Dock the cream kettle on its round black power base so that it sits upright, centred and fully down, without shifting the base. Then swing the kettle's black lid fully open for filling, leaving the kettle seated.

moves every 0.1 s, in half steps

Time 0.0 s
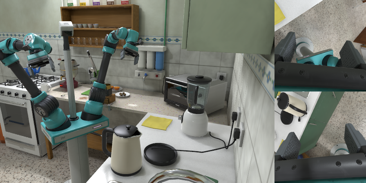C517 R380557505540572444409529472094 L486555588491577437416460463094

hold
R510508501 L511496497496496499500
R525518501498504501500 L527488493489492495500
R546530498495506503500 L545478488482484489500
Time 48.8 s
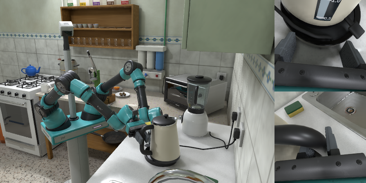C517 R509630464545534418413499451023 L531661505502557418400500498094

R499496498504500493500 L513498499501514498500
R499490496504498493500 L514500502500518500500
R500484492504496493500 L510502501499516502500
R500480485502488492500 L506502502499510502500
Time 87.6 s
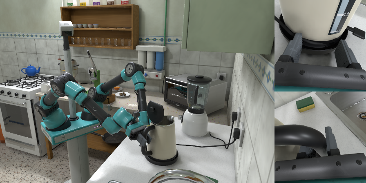C517 R513630462563535431427497432023 L529658505499529404400500501070

hold
hold
R501510498500500500500 L499500502
R500508500 L499500504
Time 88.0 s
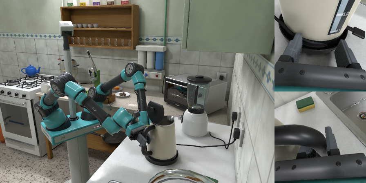C517 R513630462563535431427496432023 L529658505499529404400500501070

R502508501499502502500 L501500504
R502512499493502510529 L501500504
R501512498
R501506498499502502500 L502500501
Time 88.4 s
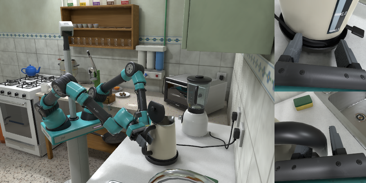C517 R513631462561536429427491433042 L529658506499529404400500501070

R498498499
R499498502501500498500
R498496499
R500498500502500499500
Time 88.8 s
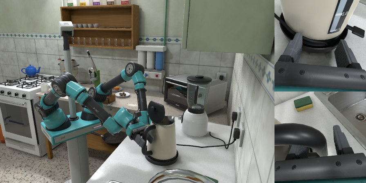C517 R513631462561535429426492433052 L529658506499529404400500501070

hold
hold
R487492515
R472484532
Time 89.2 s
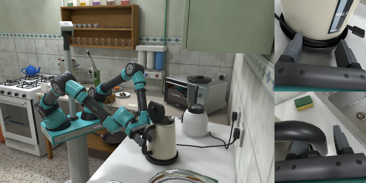C517 R511629464561536429426493433052 L529658506499529404400500501070

R456476546503498503500
R445476549511494505500
R429476538516492509500
R416480524520490512500
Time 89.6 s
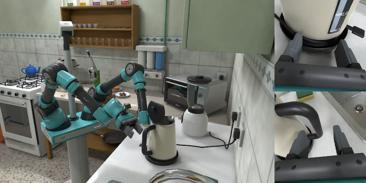C517 R498624473562544435430495429052 L529658506499529404400500501070

R412484509520490510500
R412486496518490509500
R428492490514492508500
R446494491509496505500
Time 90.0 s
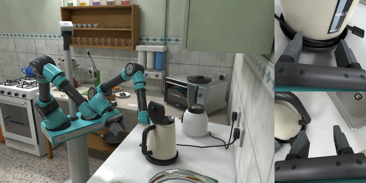C517 R481621473563555445435500424052 L529658506499529404400500501070

R474500495
R490500497
hold
hold
